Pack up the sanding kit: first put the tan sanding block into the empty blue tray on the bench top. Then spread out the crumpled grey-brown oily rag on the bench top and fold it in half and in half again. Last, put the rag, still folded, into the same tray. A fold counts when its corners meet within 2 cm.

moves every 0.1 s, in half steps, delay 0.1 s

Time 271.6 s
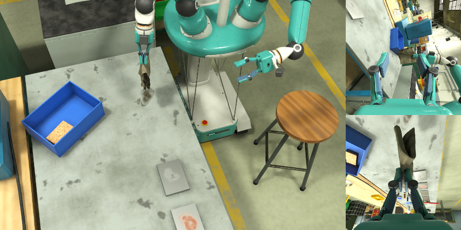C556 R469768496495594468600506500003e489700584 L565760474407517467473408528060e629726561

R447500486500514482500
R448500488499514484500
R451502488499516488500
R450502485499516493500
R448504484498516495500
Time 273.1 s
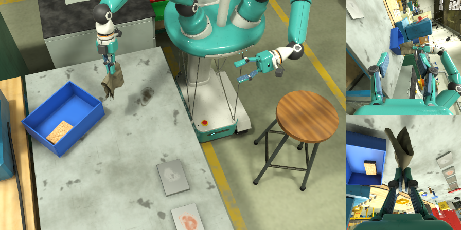C556 R438772487503594466594486470003e478711565 L565760474407517467473408528060e629726561

hold
hold
hold
hold
hold
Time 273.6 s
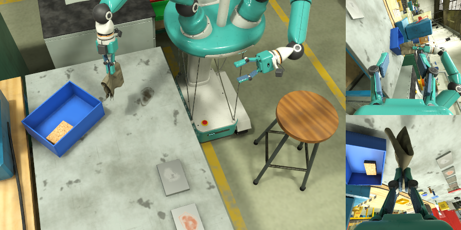C556 R438772487503594466594486470003e478711565 L565760474407517467473408528060e629726561

hold
hold
hold
hold
hold
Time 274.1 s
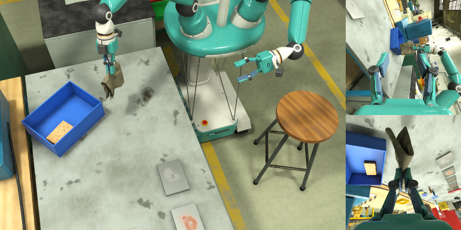C556 R438772487503594466594486470003e478711565 L565760474407517467473408528060e629726561

hold
hold
hold
hold
R485496508500504500500
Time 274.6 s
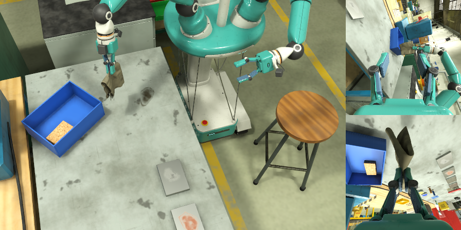C556 R438772487503594466594486470003e478711565 L565760474407517467473408528060e629726561

R470496517499506502500
R457498526501508503500
R450498531501510503500
R445500531500510504500
R444500529502510505500
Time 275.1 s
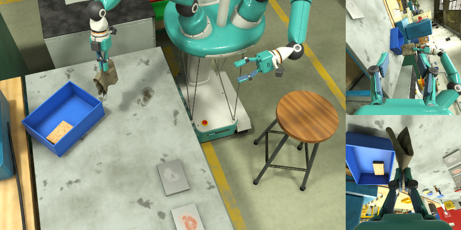C556 R430772492500594466593488465003e476712566 L565760474407517467473408528060e629726561

R445502527502510505500
R445502527502510505500
R444500524500512504500
R443500522500512504500
R442500523502510505500
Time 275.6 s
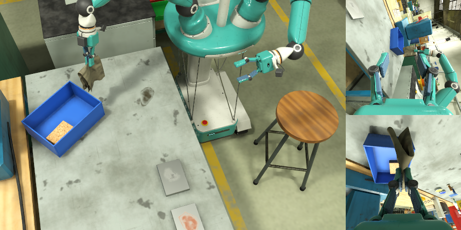C556 R414773499492594468589492456003e471715566 L565760474407517467473408528060e629726561

R442498523502510505500
R443498522502508505500
R444500520501508507500
R444500520501508507500
R443500522501508507500
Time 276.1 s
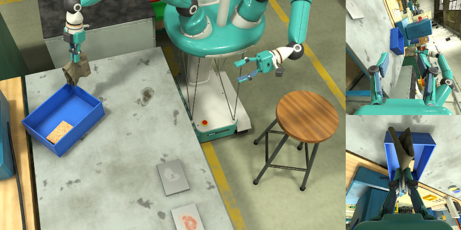C556 R398774504485594470586497448003e465721564 L565760474407517467473408528060e629726561

R444500520501508507500
R443502517501508507500
R443504513500508509500
R445508509500508509500
R455508501499504506500
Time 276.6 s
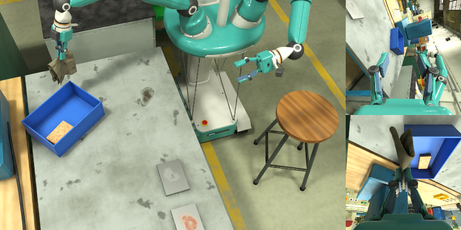C556 R382775509477593472582503442003e457731562 L565760474407517467473408528060e629726561

R465510494499502506500
R471510491501502507500
R474512490501502507500e476576475
R475526488500500509500e481558480
R480524491501500507500e492534489
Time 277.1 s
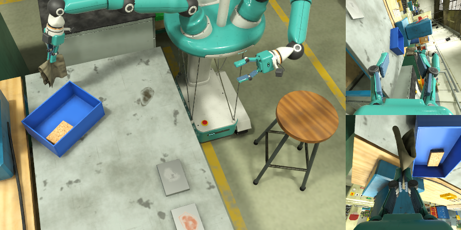C556 R373779508470592473580508440003e449748557 L565760474407517467473408528060e629726561

R493506497
hold
hold
hold
hold
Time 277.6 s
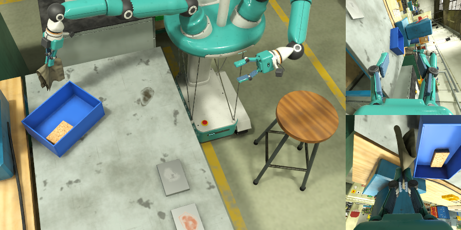C556 R371782506468591474579511440003e448753555 L565760474407517467473408528060e629726561

hold
hold
hold
hold
hold
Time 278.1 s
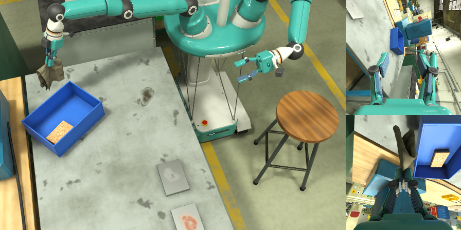C556 R370782506468591474579511440003e448753555 L565760474407517467473408528060e629726561

hold
hold
hold
hold
hold
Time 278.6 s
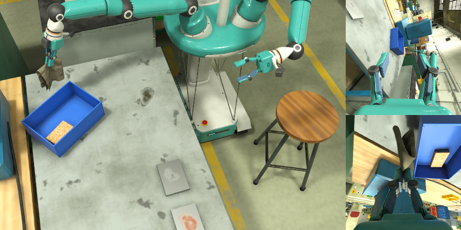C556 R370782506468591474579511440003e448753555 L565760474407517467473408528060e629726561

hold
hold
hold
hold
hold
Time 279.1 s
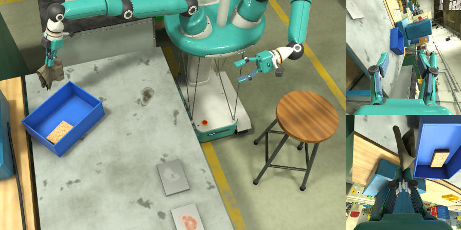C556 R370782506468591474579511440003e448753555 L565760474407517467473408528060e629726561

hold
hold
hold
R493506501500500504500e511456510
R493518501502500510500
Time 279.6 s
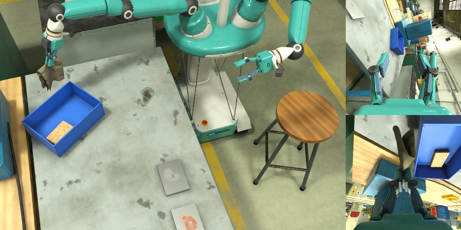C556 R370783506467591473579511440003e449749556 L565760474407517467473408528060e629726561

R497524501505500513500
R496528498504500515500
R495532491506498512500
R498532486506500507500
R501528483505500504500
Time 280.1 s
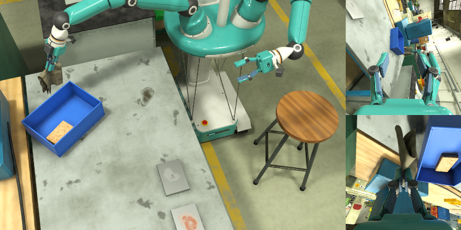C556 R369790505459588476578521441003e453739558 L565760474407517467473408528060e629726561

R503524484503500504500
R502516486503500504500
R502510490
R505506494502500501500
R508504493
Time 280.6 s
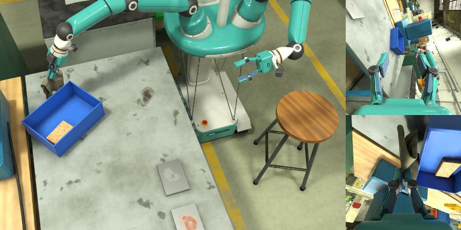C556 R370797501456587479577525442003e454742555 L565760474407517467473408528060e629726561

R512506488502502501500
R516510485504502500500
R514510485
R514508485504500502500
R514508485504500502500
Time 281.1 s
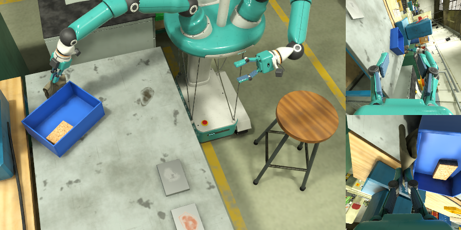C556 R373800498455588482577527442003e455742552 L565760474407517467473408528060e629726561

R514506485504502500500
R516508485504502500500
R516506485504500502500
R516506485504500502500
R516506485504500502500
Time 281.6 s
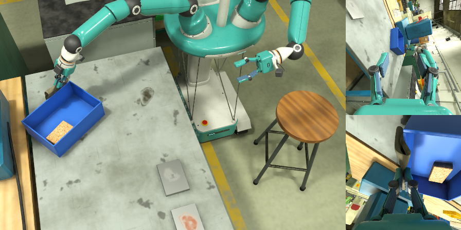C556 R377803493454588486576530443003e457743549 L565760474407517467473408528060e629726561

R514508485504502502500
R515506483504502502500
R514504485504500502500
R512504488
R509506491503500499500
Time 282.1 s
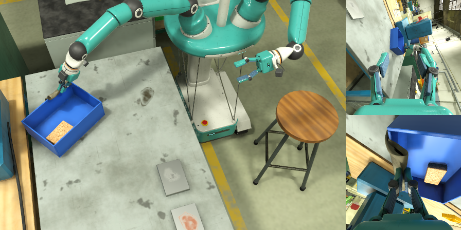C556 R382806488453588489575533443003e459745545 L565760474407517467473408528060e629726561

R507504494
hold
hold
R499496502
hold
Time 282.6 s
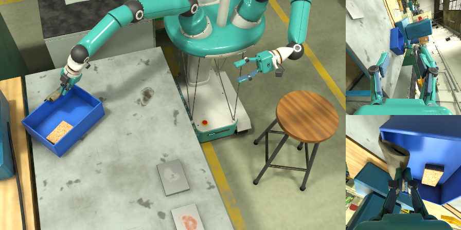C556 R383807487453588490575534444003e459746544 L565760474407517467473408528060e629726561

hold
hold
R503500499503500504500
R506506496505502504500
R511510492506502505500
R512512488507500508500
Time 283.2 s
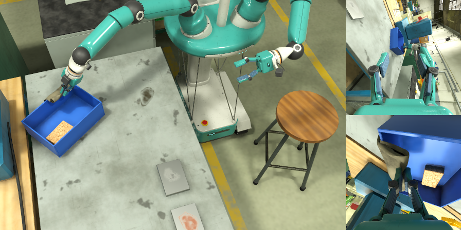C556 R384808486451587492574537444003e460746543 L565760474407517467473408528060e629726561

R512512488509500509500
R514512489509502509500
R512512488507502508500
R511512490507500508500
R511512490508500506500
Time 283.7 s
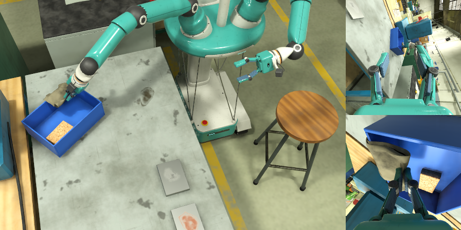C556 R387813483445583499571546446003e462749539 L565760474407517467473408528060e629726561

R511514490506502505500
R510514489506502505500
R510514489506502505500
R510512489
R511510492
